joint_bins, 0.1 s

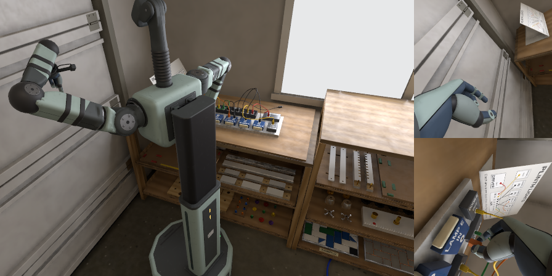R joints 98 79 8 118 -52 75 -137, 314 -530 106, -12 -75 -65, 98 -19 4, 1, tips 14 29 105, 13 48 106, 6 38 52, -8 36 47. L joints 163 56 56 114 69 -25 -49, 433 244 503, 0 0 -100, -93 36 0, 11, tips 13 -23 105, 13 -56 105, 5 -36 62, -8 -34 55. Torso joints 842. Base. Camera -723 649 996, 53 -62 -58, -77 -64 -3

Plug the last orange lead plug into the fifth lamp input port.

128 131 133 123 144 123 138 0 128 130 127 129 126 127 128 128 128 128 128 128 128 128 128 128 128 128 128 34 128 128 128 128 128 128 128 128 128 128 128 128 128 128 128 128
